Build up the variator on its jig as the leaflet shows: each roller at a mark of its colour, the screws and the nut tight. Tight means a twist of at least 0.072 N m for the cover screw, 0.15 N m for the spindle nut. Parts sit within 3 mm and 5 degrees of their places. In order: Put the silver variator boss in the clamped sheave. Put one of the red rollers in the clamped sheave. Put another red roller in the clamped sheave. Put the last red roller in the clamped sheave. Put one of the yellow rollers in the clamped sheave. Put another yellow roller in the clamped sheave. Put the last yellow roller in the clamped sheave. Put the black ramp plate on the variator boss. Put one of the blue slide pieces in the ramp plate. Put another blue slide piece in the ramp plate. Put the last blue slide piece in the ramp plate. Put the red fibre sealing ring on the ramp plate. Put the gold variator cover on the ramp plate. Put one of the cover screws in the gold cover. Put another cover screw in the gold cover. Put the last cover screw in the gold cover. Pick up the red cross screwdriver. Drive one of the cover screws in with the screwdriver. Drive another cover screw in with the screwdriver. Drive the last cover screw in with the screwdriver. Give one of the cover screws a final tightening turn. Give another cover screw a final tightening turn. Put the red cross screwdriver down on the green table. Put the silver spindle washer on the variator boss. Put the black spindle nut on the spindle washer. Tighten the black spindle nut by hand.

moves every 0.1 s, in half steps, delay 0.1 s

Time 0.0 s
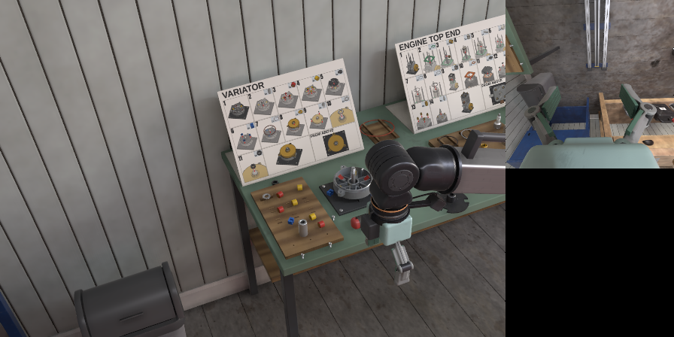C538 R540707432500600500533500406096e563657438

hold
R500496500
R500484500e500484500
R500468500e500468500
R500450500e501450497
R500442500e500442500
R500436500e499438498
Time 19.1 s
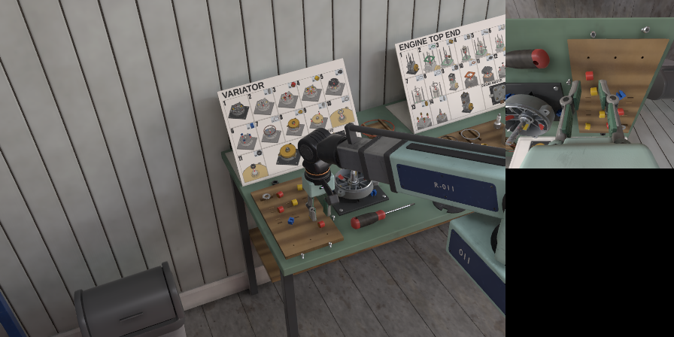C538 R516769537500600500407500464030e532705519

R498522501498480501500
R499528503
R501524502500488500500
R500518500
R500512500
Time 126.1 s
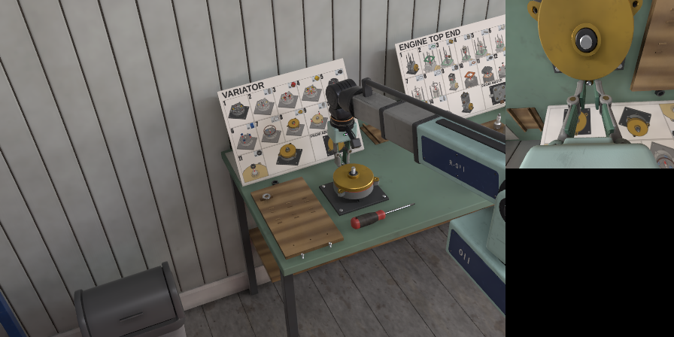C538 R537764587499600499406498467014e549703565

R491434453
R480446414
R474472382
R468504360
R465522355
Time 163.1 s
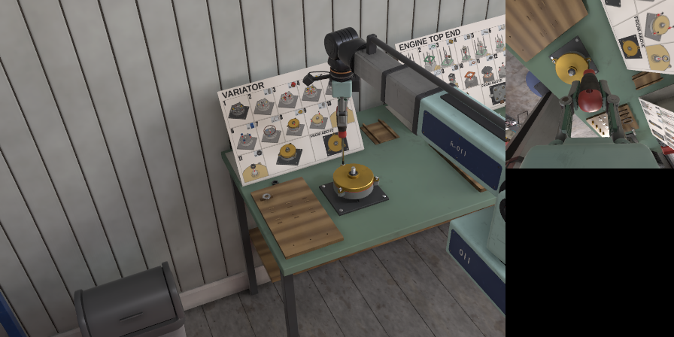C538 R538727587500600500527500596032e549670565

R502506499500606500500
hold
R500506500502520499500
hold
hold
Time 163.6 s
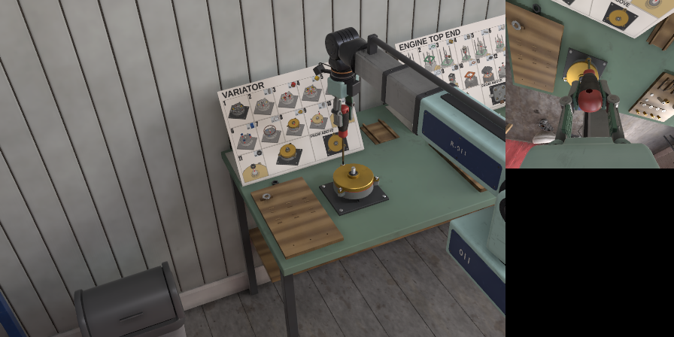C538 R539727587500600500575500566032e549670564

hold
R498494501500494500500
R498486501500482500500
R498484501500442500500
R498488501500398500500
R496496502500366500500
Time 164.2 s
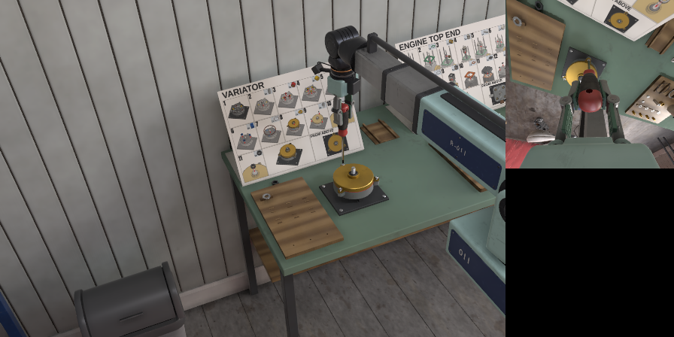C538 R539725587500600500562500578032e549669564

R494500501500354500500
R495500498500350500500
R495500498500350500500
R496500497500350500500
R496500497500350500500
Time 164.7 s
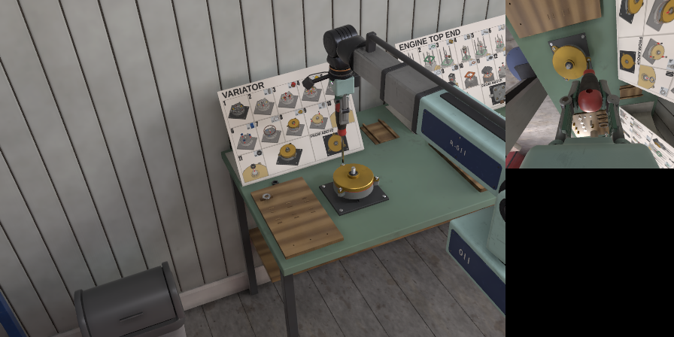C538 R537725587500600500462500593032e548669564

R498500496500348500500
R498500496500348500500
R500500496500348500500
R500500496500350500500
R502500495500350500500
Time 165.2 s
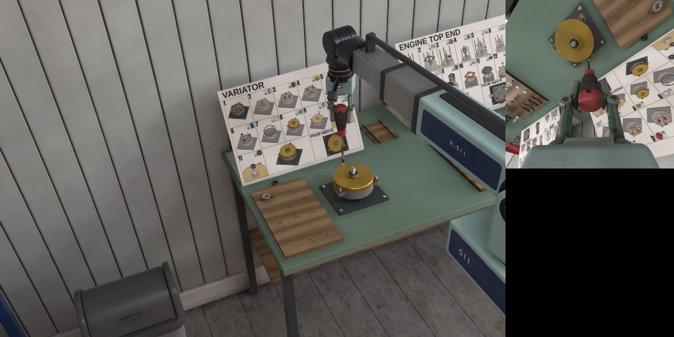C538 R537725586500600500402500519032e548669563

R502500495500350500500
R503502496500348500500
R503500496500348500500
R504500498500348500500
R506500499500350500500
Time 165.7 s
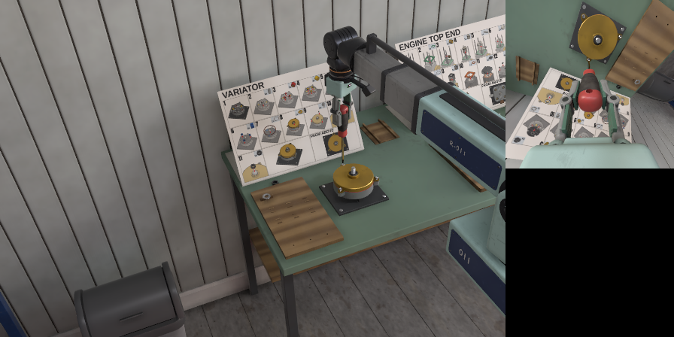C538 R537725585500600500438500421032e549669563

R506500499500350500500
R505500502500350500500
R504500503500348500500
R504502503500356500500
R503510501500398500500
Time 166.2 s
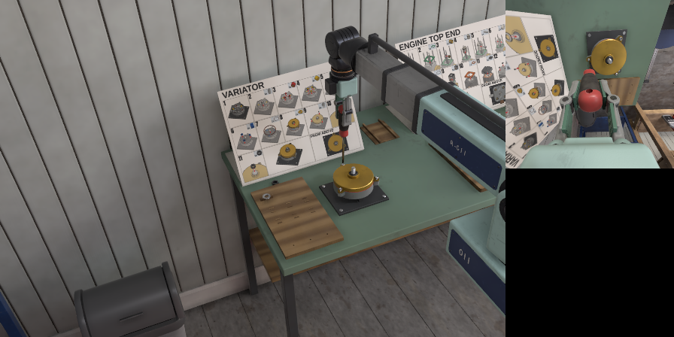C538 R539725585500600500542500409032e549669563

R500516500500454500500
R499514498500532500500
R496508497500592500500
R496506497500634500500
R495506498500648500500
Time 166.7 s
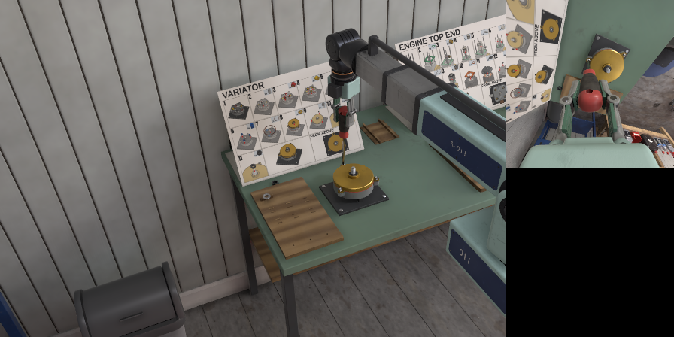C538 R539727585500600500561500421032e550670563

R496506500500654500500
R496506500500654500500
R495506503500654500500
R495506503500654500500
R495506504500656500500
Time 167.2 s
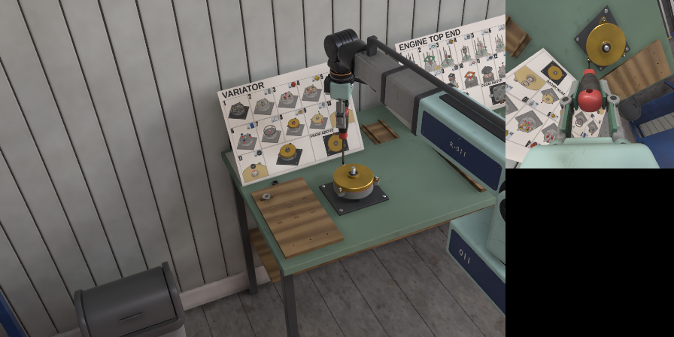C538 R538727585500600500459500409032e549670562

R495506504500656500500
R498506505501656502500
R498506505501654502500
R501506506501654502500
R501506506500654500500
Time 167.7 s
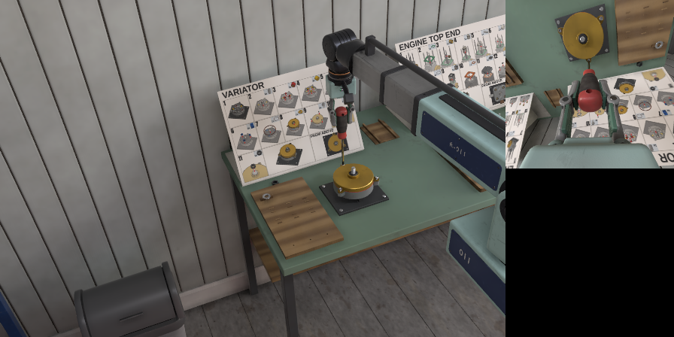C538 R537727586500600500400500496032e548670563

R501506506500654500500
R503506505500654500500
R504506503501654502500
R505506502501656502500
R505506502500656500500
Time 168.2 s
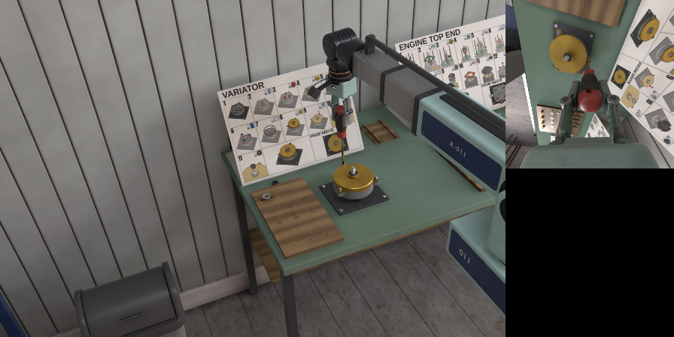C538 R537727587500600500452500588032e548670564

R505506502500656500500
R504506500500654500500
R504506498500646500500
R502506499500606500500
hold
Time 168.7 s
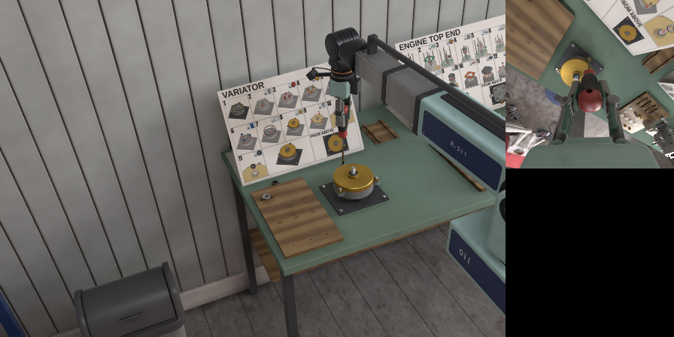C538 R539727587500600500557500582032e549670564

hold
hold
hold
R500494500500496500500
R500486500502482499500
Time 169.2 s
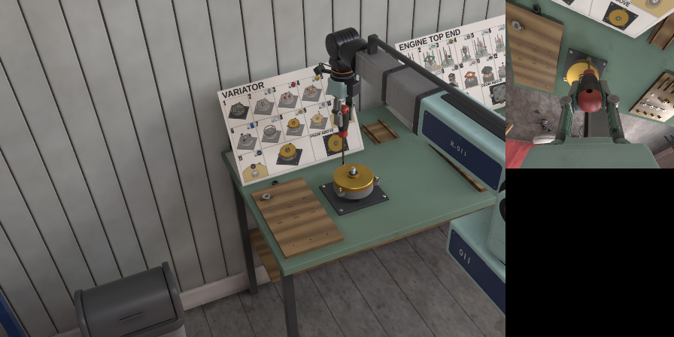C538 R539727587500600500575501566032e550670564

R498484501502442499500
R497488499500398500500
R496496500500366500500
R495500503500354500500
R494500501500350500500
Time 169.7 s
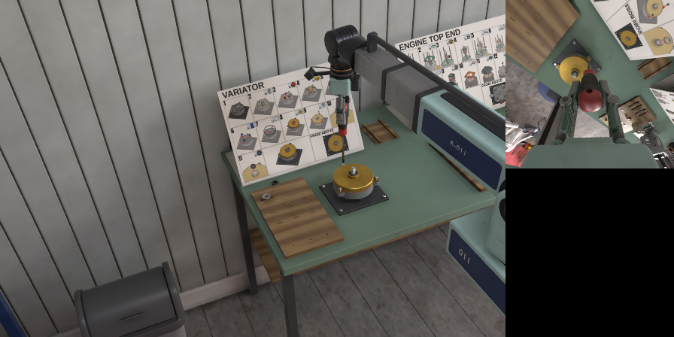C538 R538725587500600500526500597032e549669564

R496500500500350500500
R495500498500350500500
R496500497500350500500
R496500497500348500500
R498500496500348500500
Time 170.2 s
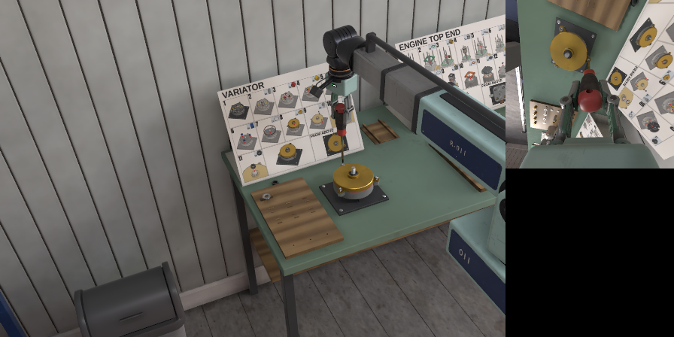C538 R537725587500600500426500568032e548669564

R500500496500348500500
R499500494500350500500
R500500496500350500500
R502500495500350500500
R503500496500350500500
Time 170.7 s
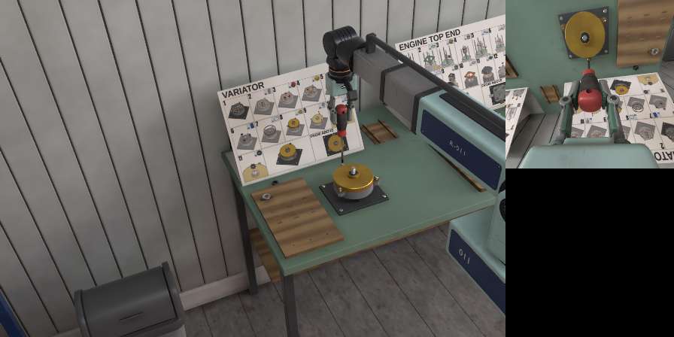C538 R537725586500600500406500465032e548669563

R505500496500350500500
R504500498500348500500
R505502497500348500500
R504500500500348500500
R504500500500350500500
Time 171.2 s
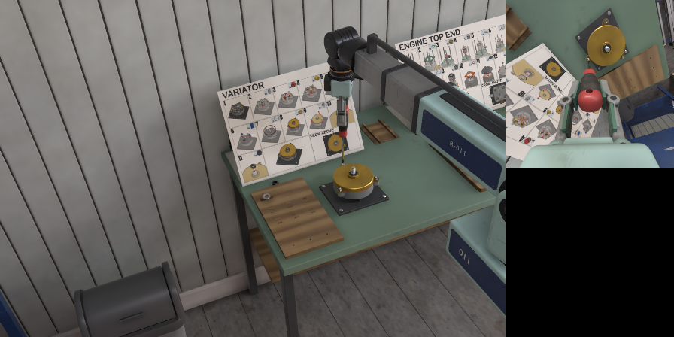C538 R538725585500600500488500401032e549669563

R505500502502350499500
R505502502502358499500
R504510503500398500500
R501516502500452500500
R497514499500530500500
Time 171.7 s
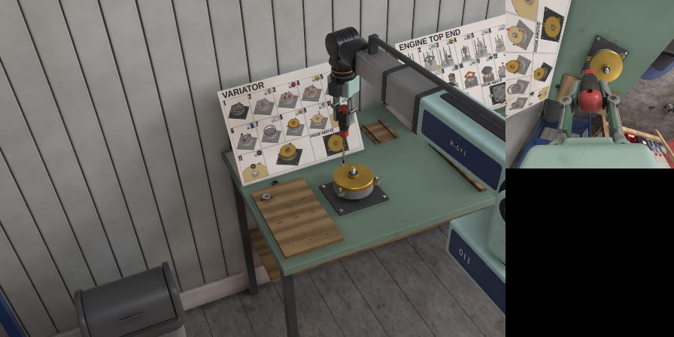C538 R539726585500600500575500433032e549669563

R496508497500592500500
R496506497500634500500
R495506498500650500500
R496506500500654500500
R494506501500654500500
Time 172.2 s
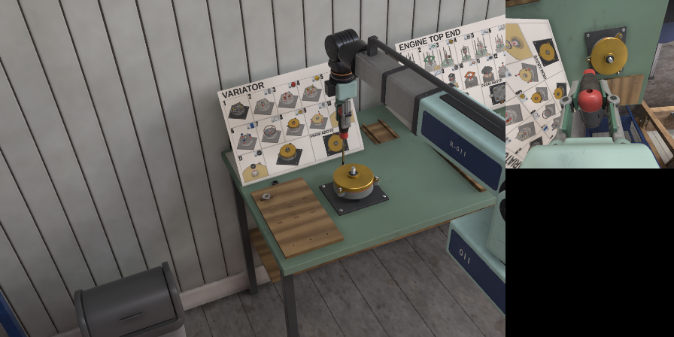C538 R538727585500600500513500401032e549670562

R495506503500654500500
R495506504501654502500
R495506504501656502500
R498506505501656502500
R498506505500656500500
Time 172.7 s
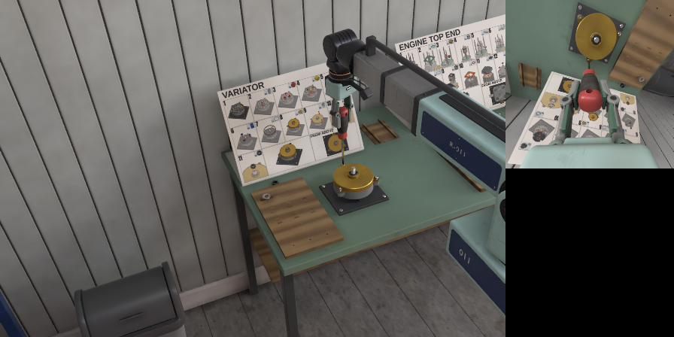C538 R537727585500600500417500444032e548670563

R498506505500654500500
R501506506500654500500
R501506506500654500500
R503506505501654502500
R504506503500656500500
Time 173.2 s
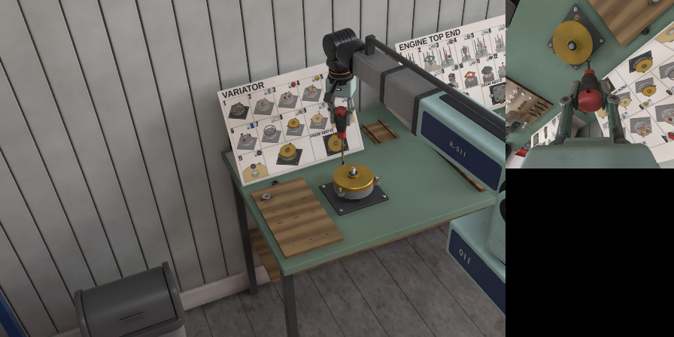C538 R537727586500600500413500549032e548670564

R504506503500656500500
R504506503500656500500
R504506500500654500500
R504506500500654500500
R504506498500654500500
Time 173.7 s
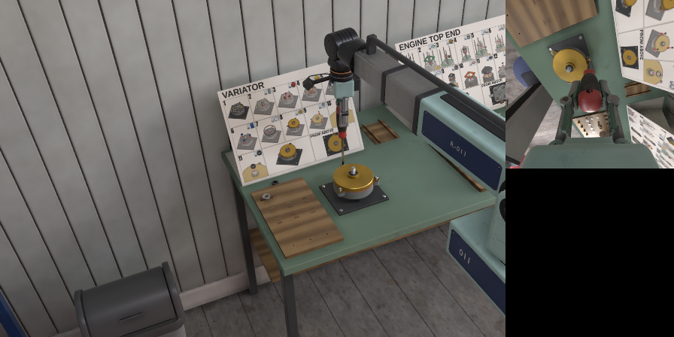C538 R538727587500600500505500600032e549670565

R504506498500646500500
R502506499500606500500
R500506500500558500500
hold
hold
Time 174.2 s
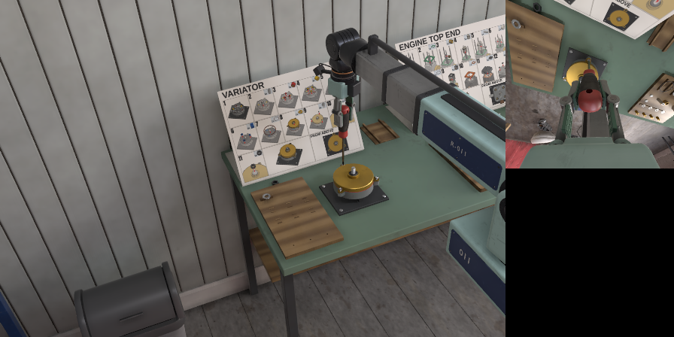C538 R539727587500600500574501567032e550671564

hold
R500494500502496499500
R499482498502484499500
R498470492502452499500
R497464486500416500500
R496472478500384500500
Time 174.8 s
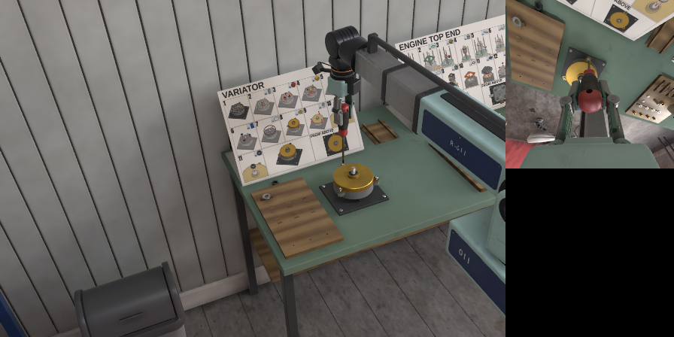C538 R539725586500600500569500573032e549669564

R495478476500366500500
R494486474500356500500
R496490473500354500500
R495494476498352501500
R495494476500354500500
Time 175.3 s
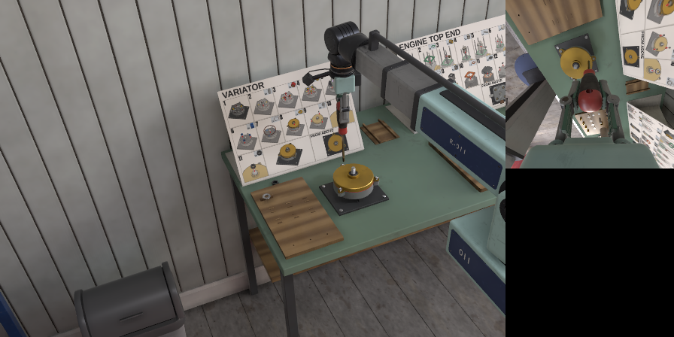C538 R538720581500600500482500598032e549665559

R495496476500354500500
R495496476500354500500
R495498476500352500500
R496498478500352500500
R496498478500352500500
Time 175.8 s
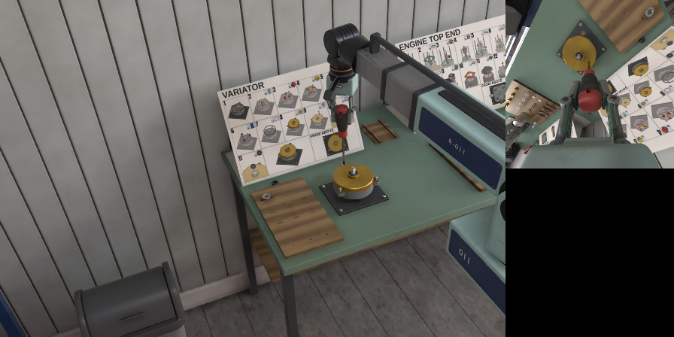C538 R537719576500600500405500532032e548664554

R497498479500354500500
R496500478500354500500
R496500478500354500500
R496500478500352500500
R496500478500352500500
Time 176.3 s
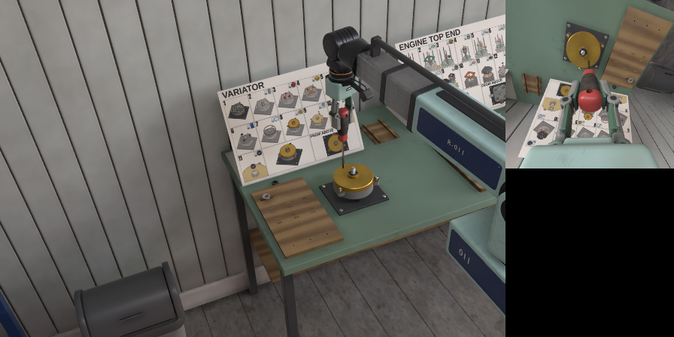C538 R536719572500600500426500432032e548664550

R496502478500352500500
R496504478500354500500
R498504477500354500500
R497504475500354500500
R497504475501352502500
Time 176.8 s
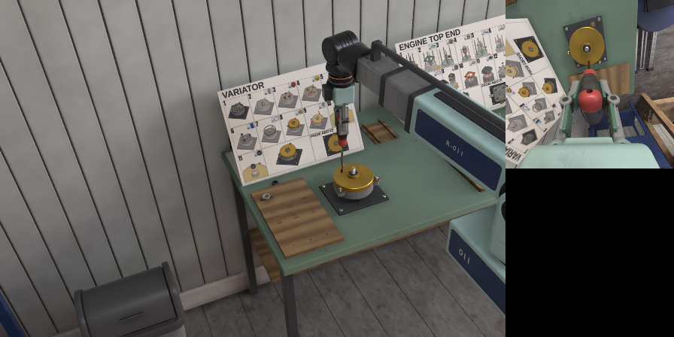C538 R535720566500600500534500406032e547665544

R494506474501352502500
R494508474500352500500
R494512474500354500500
R494520474500362500500
R495526476500378500500
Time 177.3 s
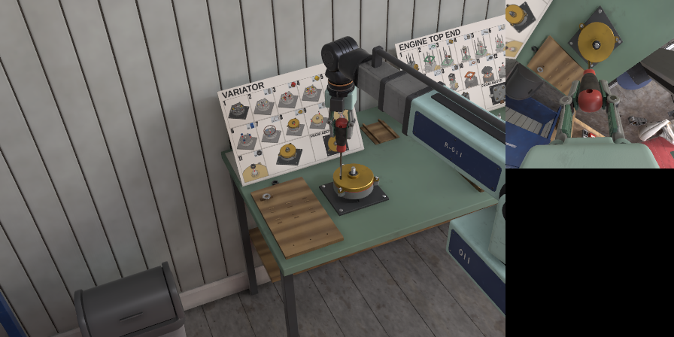C538 R534721561500600500597500475032e547666540

R498528483500418500500
R500526491500464500500
R500518496500536500500
R500510496500594500500
R500508496500634500500
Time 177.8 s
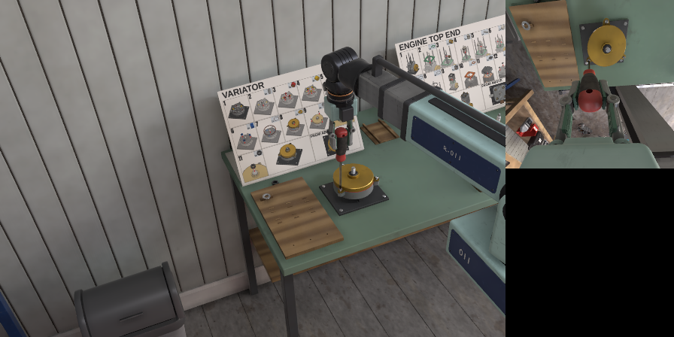C538 R534726558500600500597500525032e547670537

R498508496500648500500
R498506496498654501500
R496506497498654501500
R495508498498656501500
R495508498500654500500
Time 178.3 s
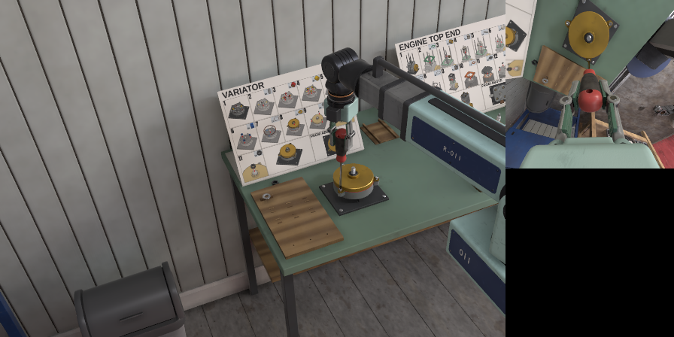C538 R534726557500600500572500431032e547670536

R493508499500656500500
R494508501500654500500
R495508503498656501500
R495506503498654501500
R495506504498654501500
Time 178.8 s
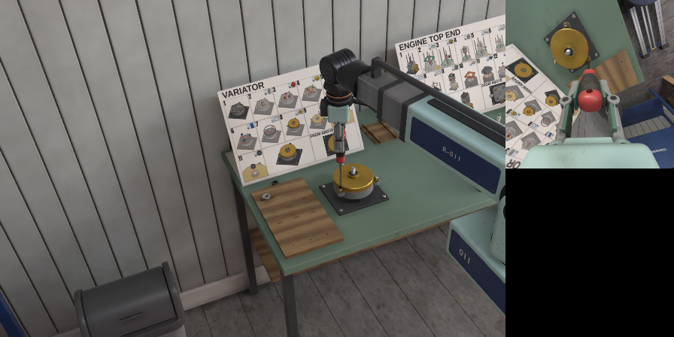C538 R532726557500600500470500405032e546670536

R495506504500654500500
R497506504500654500500
R498506505500654500500
R500506504500654500500
R501506506500656500500
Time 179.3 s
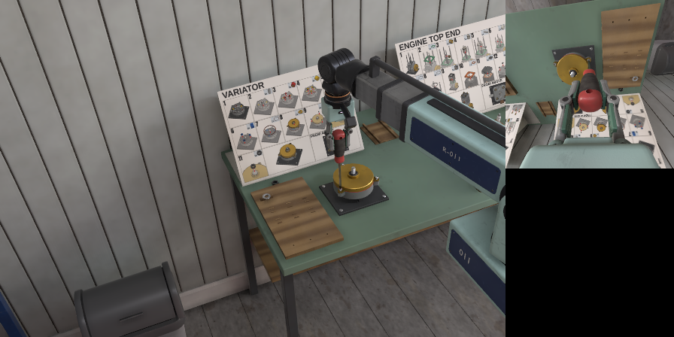C538 R532726558500600500400500495032e545670537

R502506504500656500500
R502506504500654500500
R504506503500654500500
R504506503500654500500
R505506502500654500500
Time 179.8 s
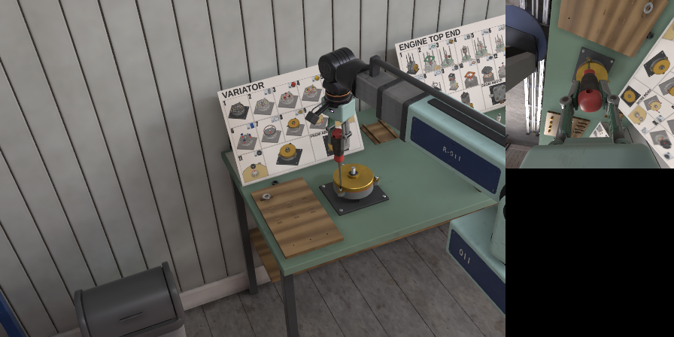C538 R532726559500600500452500588032e546670538

R504506500500654500500
R504506500500654500500
R504506498500648500500
R502506499500606500500
R500506500500558500500
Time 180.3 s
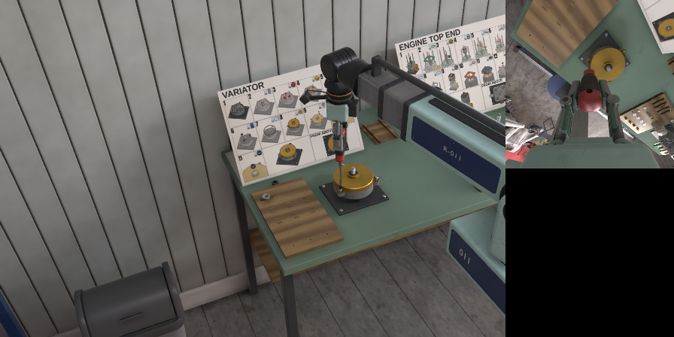C538 R533726559500600500547500588032e547670538

hold
hold
hold
R500494500500496500500
R500486500500482500500
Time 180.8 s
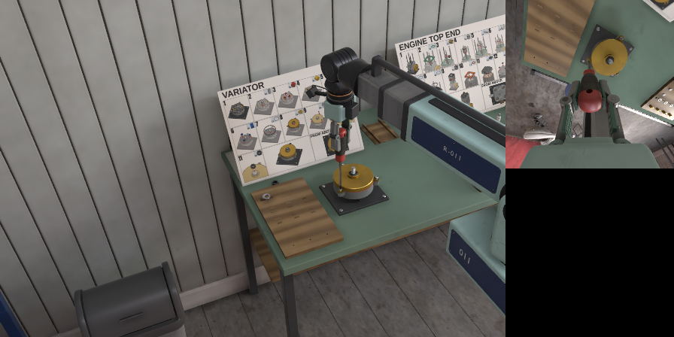C538 R533726558500600500567500574032e547670537

R498484501500442500500
R498488501500398500500
R496496502500366500500
R496500502500352500500
R496500500500350500500
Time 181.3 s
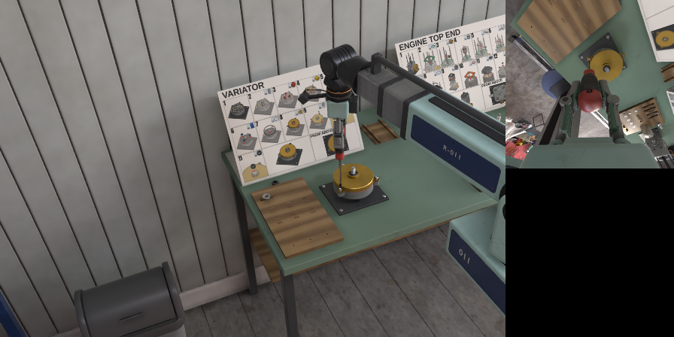C538 R533724559500600500515500599032e546668538

R495500498500350500500
R495500498500350500500
R496500497500350500500
R498500496500348500500
R498500496500348500500
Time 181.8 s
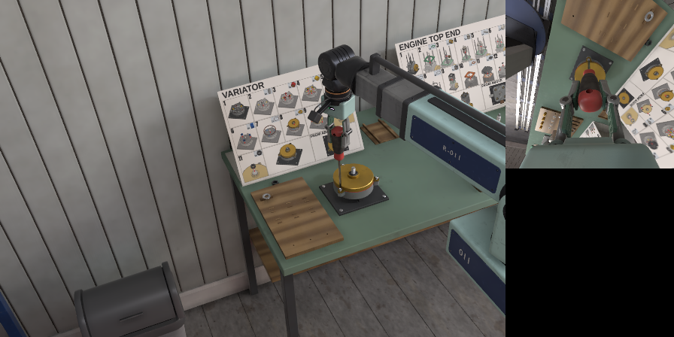C538 R532724558500600500419500559032e545668537

R498500496500348500500
R500500496500350500500
R500500496500350500500
R502500495500350500500
R503500496500348500500
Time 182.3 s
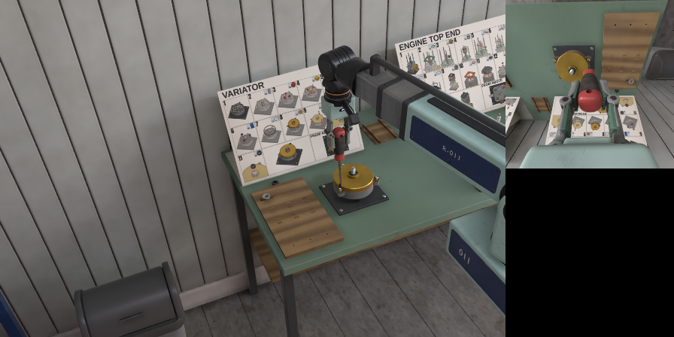C538 R532724557500600500416500445032e545669536

R504500498500348500500
R504500498500350500500
R504500498500350500500
R504500498500350500500
R504500500500348500500
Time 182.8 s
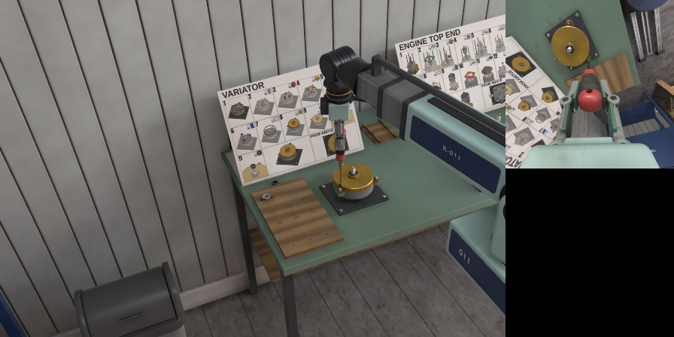C538 R533725557500600500500500400032e546669536

R505500502500348500500
R504502503500356500500
R503508501500398500500
R501516502500454500500
R500514500500532500500
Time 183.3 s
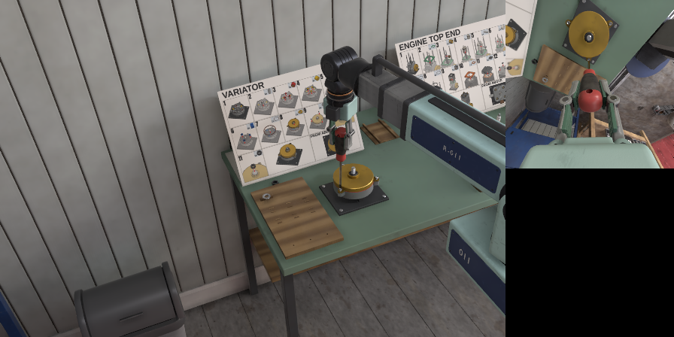C538 R533726557500600500583500444032e547670536

R497510499500594500500
R496506497500634500500
R495506498500648500500
R496506500500652500500
R496506500500654500500
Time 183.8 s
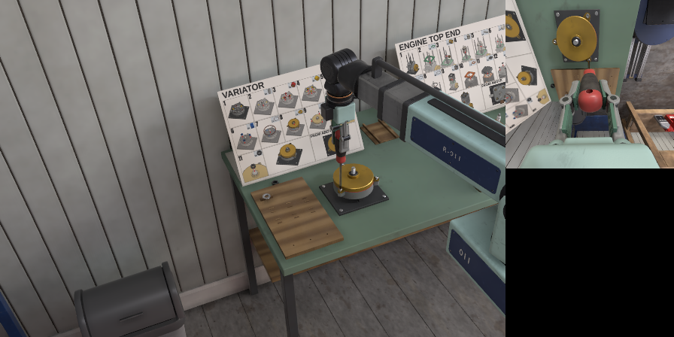C538 R533726557500600500524500403032e546670536

R496506502500654500500
R495506503500654500500
R495506504500654500500
R497506504500654500500
R497506504500656500500
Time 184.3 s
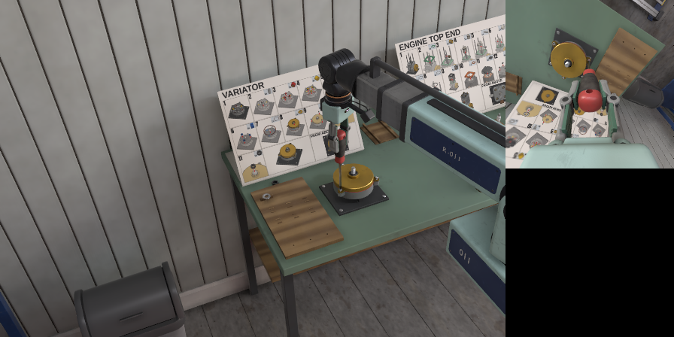C538 R532726557500600500424500435032e545670536

R500506504500656500500
R500506504500656500500
R501506506500654500500
R502506504500654500500
R502506504500654500500
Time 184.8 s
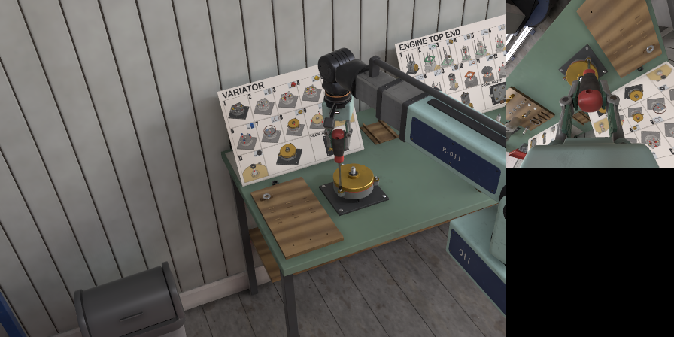C538 R532726558500600500408500539032e545670537

R504506503500654500500
R504506503500654500500
R505506502500654500500
R504506500500654500500
R504506498500654500500
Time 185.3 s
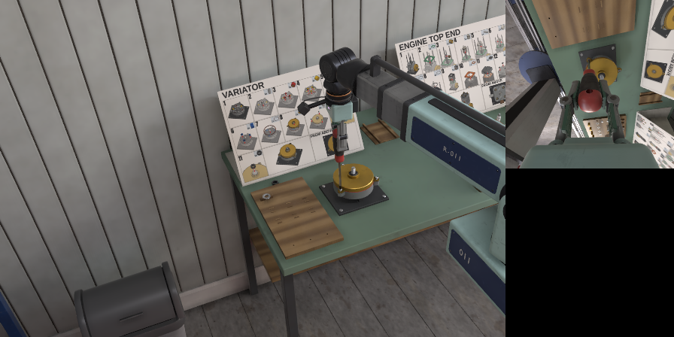C538 R533726559500600500494500600031e546670538

R504506498500648500500
R502506499500606500500
R500506500500558500500
hold
hold
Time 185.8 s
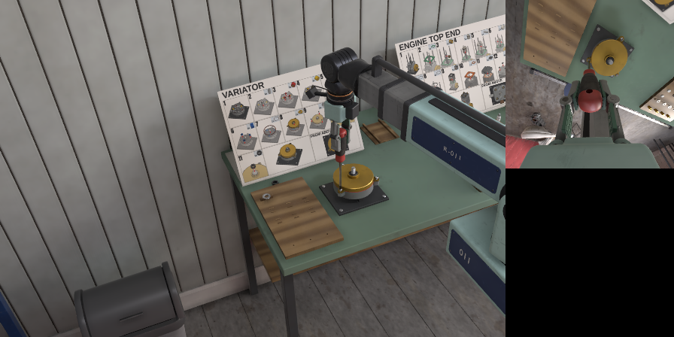C538 R533726558500600500566500575031e547670537

hold
R500494500500496500500
R500486500500482500500
R498484501500442500500
R498490501500398500500
R496496502500366500500
